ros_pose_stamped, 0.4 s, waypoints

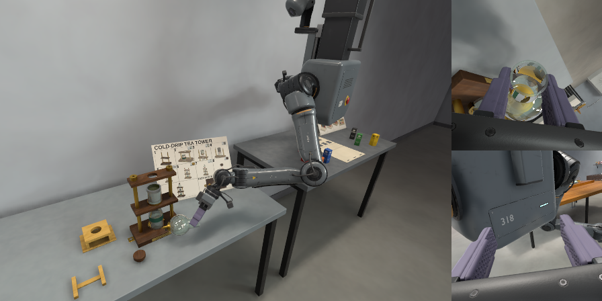R 227 -136 530, -71 70 10, 70 71 4, 81. L 177 675 100, 6 69 -73, -49 65 58, 41. Base. Camera -353 1162 757, 57 -70 -42, -76 -65 5
right_pose: {position: {x: 0.2271, y: -0.1360, z: 0.5298}, orientation: {x: -0.242, y: -0.626, z: -0.293, w: 0.681}}
right_gripper: {position: 0.0810}
left_pose: {position: {x: 0.1775, y: 0.6750, z: 0.0995}, orientation: {x: -0.227, y: 0.901, z: 0.350, w: 0.120}}
left_gripper: {position: 0.0407}
base: {forward: 0.0000, left: 0.0000, turn_left: 0.000}

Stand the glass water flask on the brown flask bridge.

right_pose: {position: {x: 0.2272, y: -0.1359, z: 0.5296}, orientation: {x: -0.242, y: -0.626, z: -0.293, w: 0.681}}
left_pose: {position: {x: 0.1830, y: 0.7177, z: 0.2348}, orientation: {x: -0.059, y: 0.919, z: 0.391, w: -0.004}}
left_gripper: {position: 0.0009}
base: {forward: 0.0001, left: 0.0000, turn_left: 0.000}
